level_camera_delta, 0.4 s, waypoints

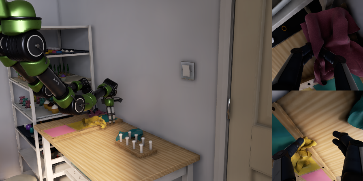R -177 531 1627, 3 100 1, 29 0 -96, 79, tips 0 -47 145, 12 48 147, -12 49 147. L -351 583 1934, -11 98 14, 99 10 4, 0, tips 0 7 145, 12 -4 146, -12 -4 146. Base. Camera 1383, -1 21 98, 100 3 0

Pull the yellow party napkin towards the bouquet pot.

R492495497500462496480t500510500i500489500m500489500 L500500500499499500500t500483492i500511495m500512494 B500500500
